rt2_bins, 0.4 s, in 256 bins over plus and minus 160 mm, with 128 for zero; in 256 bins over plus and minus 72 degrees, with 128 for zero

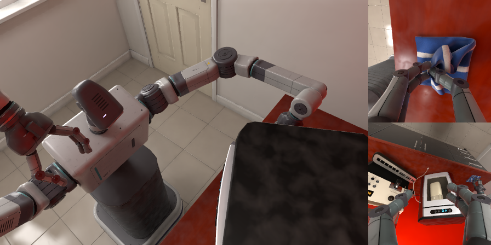R 339 -160 1362, 47 17 -87, -34 94 0, 69, tips 0 -44 146, 12 43 146, -12 43 147. L 581 493 939, -21 -1 -98, 97 7 -21, 0, tips 0 8 146, 12 -5 146, -12 -5 147. Camera 763 -191 1868, -46 42 -78, 75 65 -9

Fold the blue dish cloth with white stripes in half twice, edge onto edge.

0 128 128 128 128 128 128 114 128 128 128 128 128 128 128 128 128 126 129 129 128 126 128 255 128 132 130 128 124 129 128 125 129
